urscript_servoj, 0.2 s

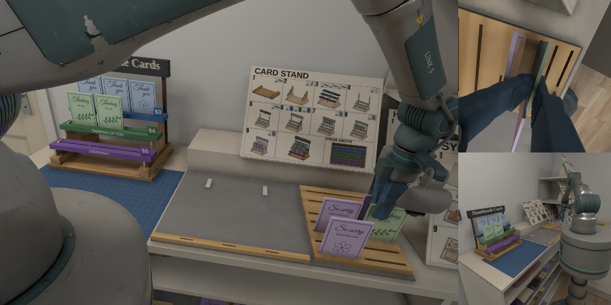R joints 81 59 73 5 46 -153, 154 -677 112, 7 -3 -100, -93 36 -7, 4. Torso joints 359. Base. Camera -216 -193 478, 86 -25 -45, -24 -97 8
servoj([1.4119, 1.0254, 1.2718, 0.0849, 0.8039, -2.6748])
rq_move(245)
set_torso([0.359])
set_base([0.000, 0.000, 0.0000])

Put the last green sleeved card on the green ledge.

servoj([1.4109, 1.0230, 1.2682, 0.0773, 0.8132, -2.6688])
rq_move(255)
set_base([0.000, 0.000, -0.0001])
